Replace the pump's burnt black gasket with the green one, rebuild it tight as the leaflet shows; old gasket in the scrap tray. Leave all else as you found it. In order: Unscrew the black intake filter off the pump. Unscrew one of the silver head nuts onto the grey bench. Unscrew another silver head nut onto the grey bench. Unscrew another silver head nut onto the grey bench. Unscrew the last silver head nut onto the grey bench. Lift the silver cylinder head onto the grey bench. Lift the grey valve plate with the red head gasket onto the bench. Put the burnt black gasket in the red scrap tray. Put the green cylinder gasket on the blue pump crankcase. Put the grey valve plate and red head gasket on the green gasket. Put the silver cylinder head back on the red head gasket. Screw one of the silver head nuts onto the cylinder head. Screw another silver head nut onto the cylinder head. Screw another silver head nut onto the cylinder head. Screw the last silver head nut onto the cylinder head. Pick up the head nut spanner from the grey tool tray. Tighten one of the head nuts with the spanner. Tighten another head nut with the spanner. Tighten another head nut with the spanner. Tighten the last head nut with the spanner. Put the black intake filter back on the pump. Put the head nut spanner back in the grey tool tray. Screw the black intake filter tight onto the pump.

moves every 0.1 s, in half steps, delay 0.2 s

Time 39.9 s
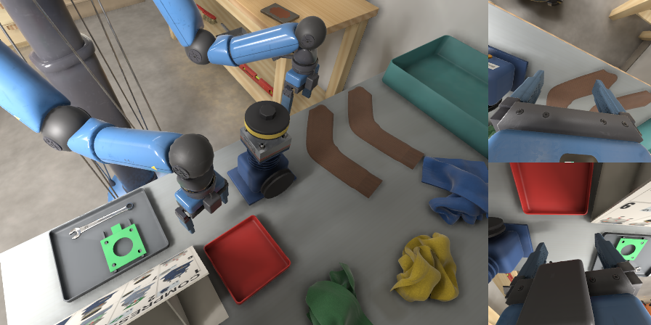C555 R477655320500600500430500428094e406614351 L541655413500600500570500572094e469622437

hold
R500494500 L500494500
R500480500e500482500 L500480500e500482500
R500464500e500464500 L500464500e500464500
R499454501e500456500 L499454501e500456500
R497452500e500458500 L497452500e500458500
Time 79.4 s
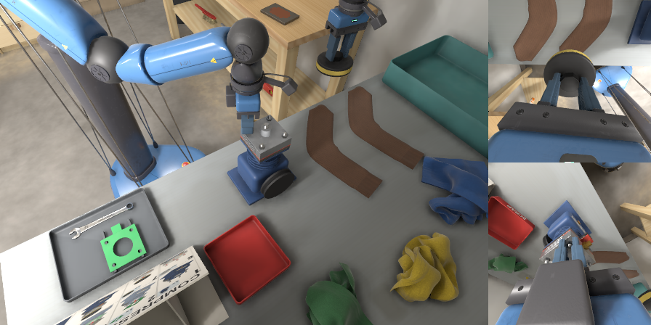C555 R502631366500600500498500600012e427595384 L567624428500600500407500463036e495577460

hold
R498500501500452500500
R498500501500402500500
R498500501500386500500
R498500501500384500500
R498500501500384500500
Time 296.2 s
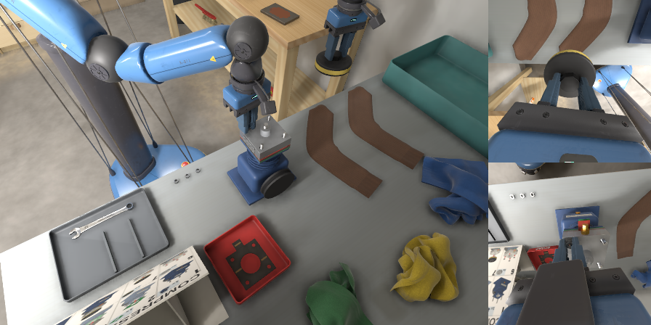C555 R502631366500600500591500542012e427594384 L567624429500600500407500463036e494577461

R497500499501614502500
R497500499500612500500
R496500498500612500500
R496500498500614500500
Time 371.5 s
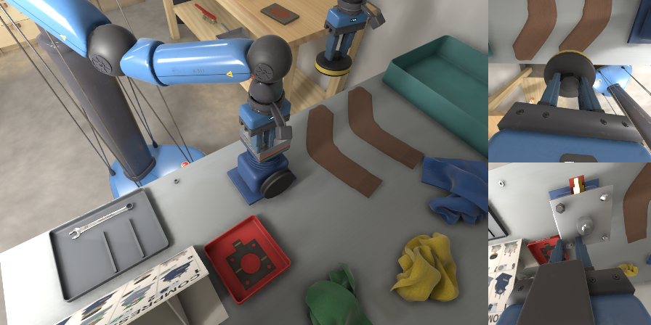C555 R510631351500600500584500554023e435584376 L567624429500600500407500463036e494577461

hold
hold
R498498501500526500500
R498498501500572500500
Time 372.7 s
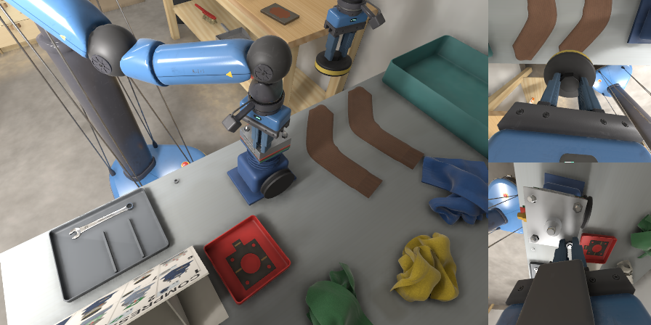C555 R510631351500600500563500423012e435584376 L567624429500600500407500463036e494577461

R500498500500612500500
R500500500500612500500
R500500500500614500500
R502500499502614499500
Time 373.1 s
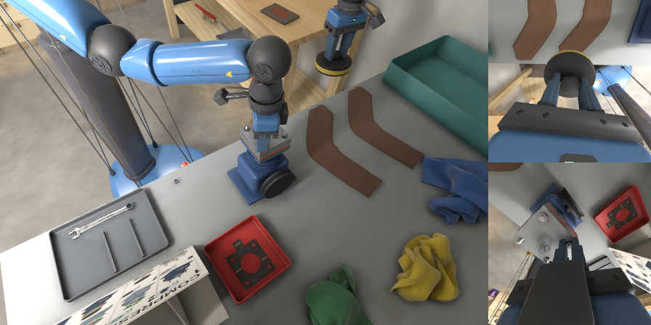C555 R510631351500600500482500402012e435584377 L567624429500600500407500463036e494577461

R502500499502612499500
R501500497499612498500
R501500497499614498500
R499500498500614500500
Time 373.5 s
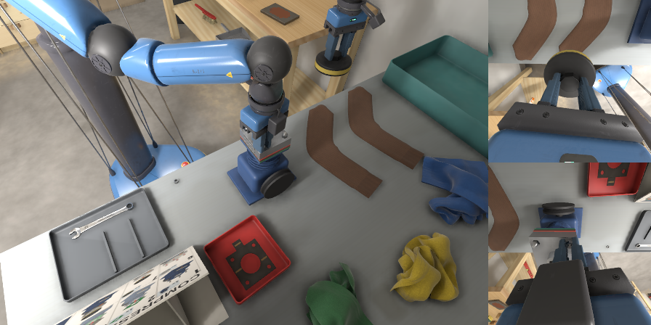C555 R510631352500600500413500451012e435584377 L567624429500600500407500463036e494577461

R499500498500612500500
R499500498500612500500
R499500498500614500500
R499500498500614500500
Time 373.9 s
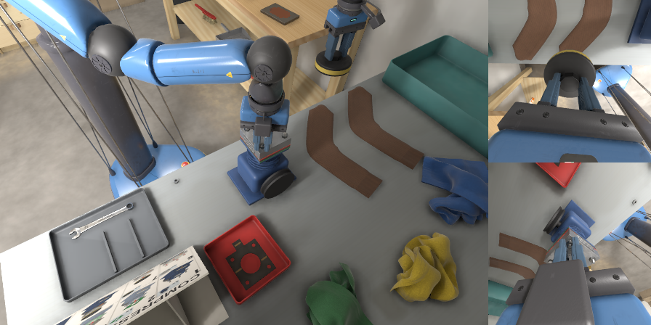C555 R510631352500600500406500535012e435584377 L567624429500600500407500463036e494577461

R499500498500612500500
R499500498500612500500
R499500498500588500500
R499500498500542500500
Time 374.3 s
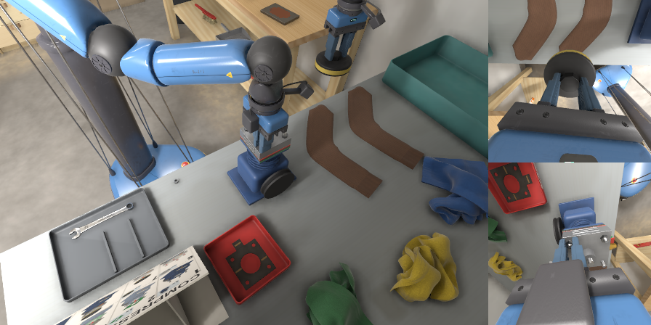C555 R510631352500600500466500594012e435584376 L567624429500600500407500463036e494577461

hold
hold
R499498498500500500511
hold
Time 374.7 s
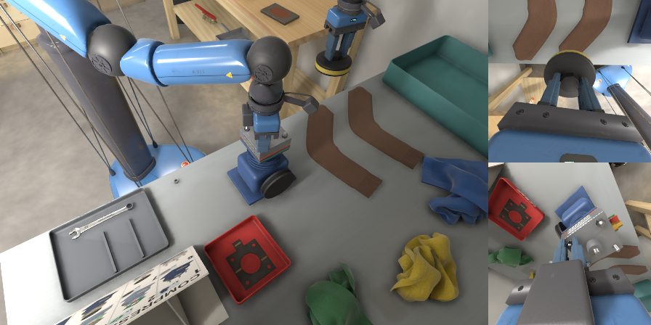C555 R511631351500600500496500600012e435584376 L567624429500600500407500463036e494577461

hold
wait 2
R498500501
R499500503500490500500
R499500503500450500500
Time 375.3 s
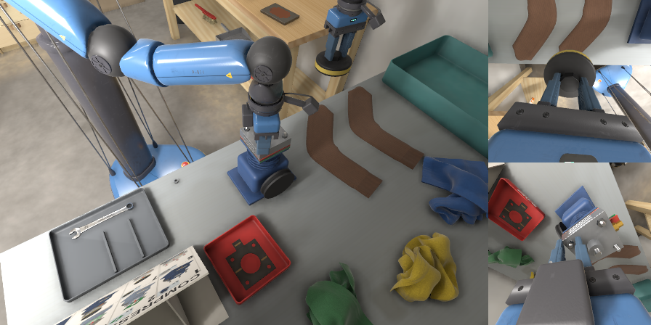C555 R510631351500600500496500600023e435584376 L567624429500600500407500463036e494577461

R498498501500406500500
R500498500500388500500
R500500500500384500500
R498500501499384498500
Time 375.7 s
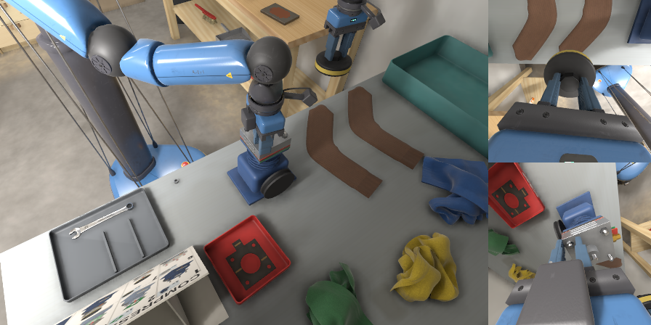C555 R510631351500600500449500586023e435584376 L567624429500600500407500463036e494577461

R498498501499384498500
R500498500500384500500
R500500500498384501500
R497500499500382500500
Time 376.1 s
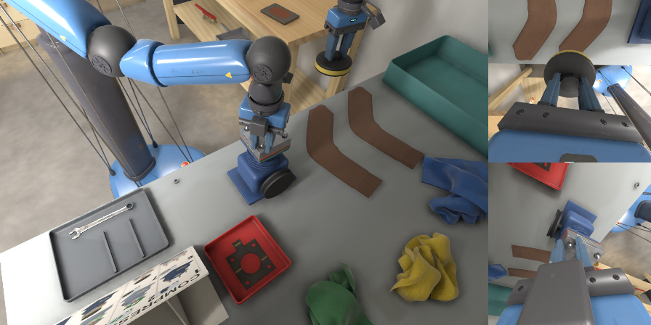C555 R510631351501600500401501514023e435584377 L567624429500600500407500463036e494577461

R498500501500382500500
R500500500500384500500
R500498500500384500500
R499498498500384500500
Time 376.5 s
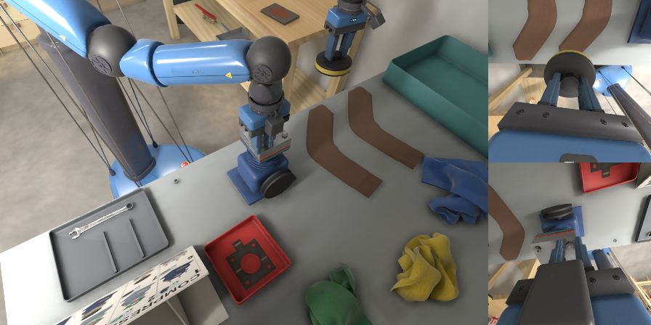C555 R510631351500600500428500431023e435584377 L567624429500600500407500463036e494577461

R498498501498384501500
R498500501498384501500
R500500500500384500500
R500498500500384500500
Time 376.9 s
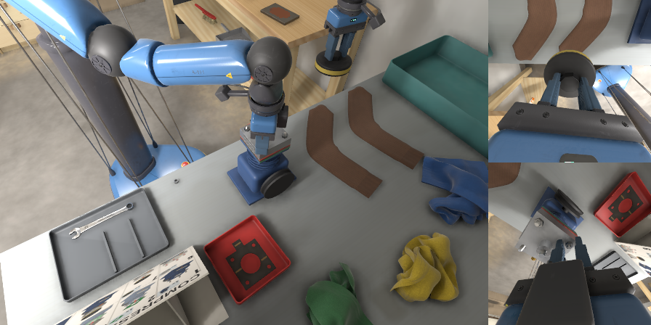C555 R510631351500600500509500400023e435584377 L567624429500600500407500463036e494577461

R498498501500384500500
R498498501500384500500
R500500500500384500500
R500500500500384500500
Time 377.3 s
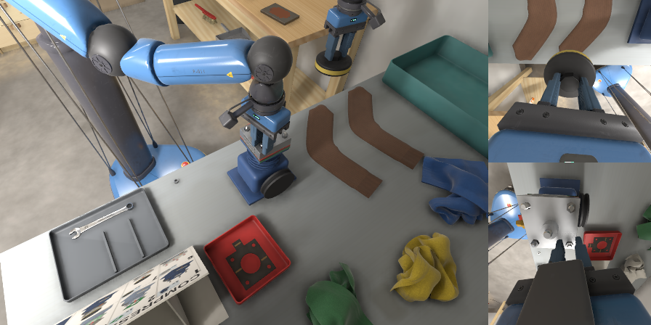C555 R510631351500600500584500445023e435584377 L567624429500600500407500463036e494577461

R498498501500386500500
R498498501500400500500
R500500500500422500477
R499500498500456500500
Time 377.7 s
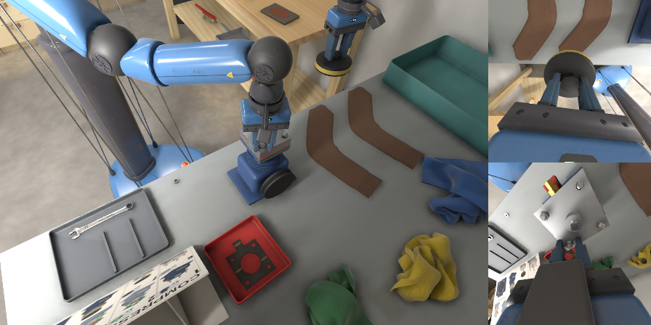C555 R510631351500600500596500529023e435584377 L567624429500600500407500463036e494577461

R499498498499486498500
hold
R498500501500500500500
hold
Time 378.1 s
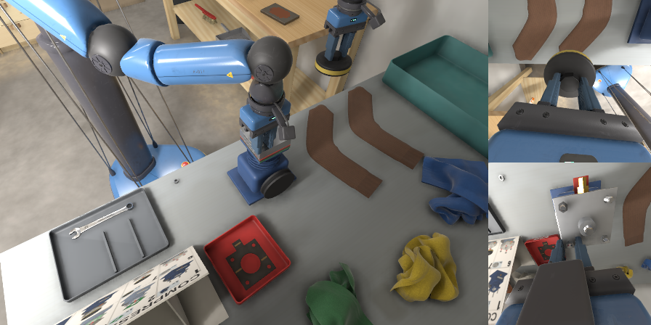C555 R511631351500600500584500554013e435584377 L567624429500600500407500463036e494577461

R498500501500508500500
R498500501500548500500
R498500501502592499500
R498500501502610499500
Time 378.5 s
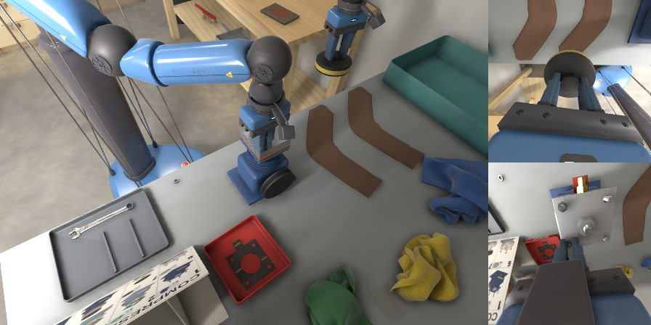C555 R511631351500600499588500547012e435584377 L567624429500600500407500463036e494577461

R498500501500612500500
R498500501501612502500
R500500500500612500500
R501500502500614500500
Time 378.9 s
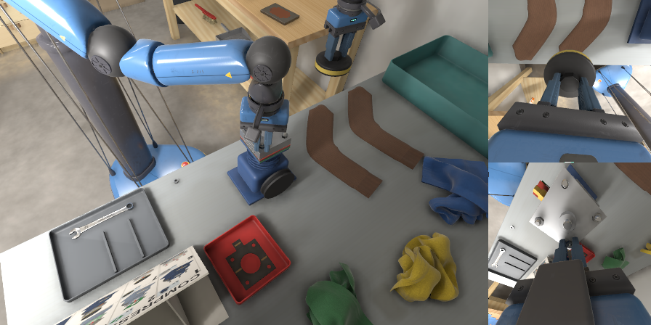C555 R510631351500600500594500467012e435584376 L567624429500600500407500463036e494577461

R501500502502614499500
R500500500502612499500
R500500500500612500500
R502500499500614500500
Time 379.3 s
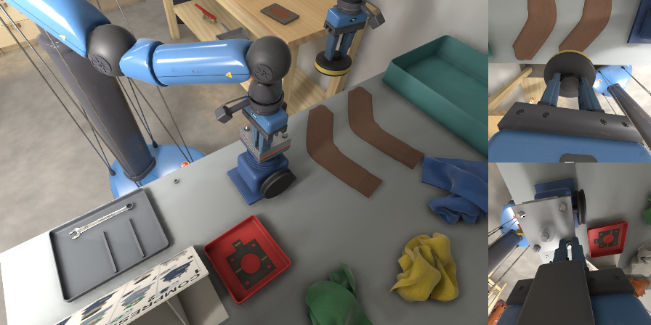C555 R510631351500600500535500406012e435584377 L566624429500600500407500463036e494577461

R502500499500614500500
R502500499500612500500
R502500499500612500500
R502500499499614498500
